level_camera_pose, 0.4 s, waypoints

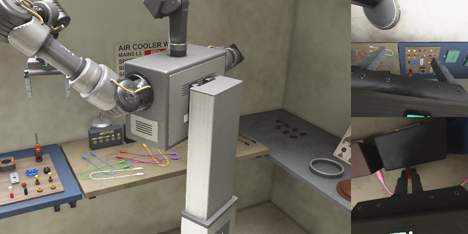R 111 916 2043, -9 98 18, 89 0 45, 11. L -415 463 1267, 0 100 0, -97 0 -22, 110. Base. Camera 969, 1 39 92, 100 -2 0
R528729761491598518589500545011 L396616567500600500403500478110 B500500500

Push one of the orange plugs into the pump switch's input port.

R525729765491598519589500545008
